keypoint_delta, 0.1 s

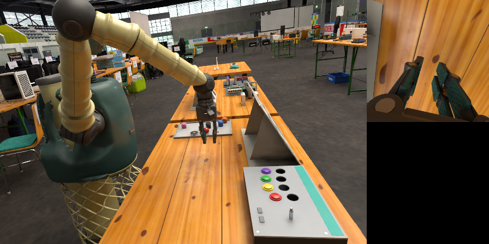R 58 410 890, 0 100 -2, -99 1 15, 29. Base. Camera 515, -5 34 94, 99 13 0

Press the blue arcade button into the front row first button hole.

R506501556500501502500500502 B500500500
